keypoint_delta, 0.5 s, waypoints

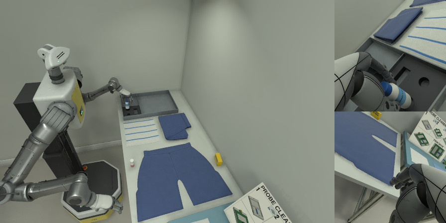R -251 1035 392, 0 100 0, 100 0 6, 104, tips 9 -10 133, 25 112 135, 7 113 135, -11 113 131. L -317 1050 1333, 0 100 0, -100 0 6, 29, tips 15 -27 134, 25 -72 135, 7 -72 135, -11 -66 131. Base. Camera 1159, 4 65 76, 100 -6 0

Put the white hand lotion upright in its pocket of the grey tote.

R501500500499500499498501502 L498520501516501500485501502t500493499i499505499m500502499r500499500
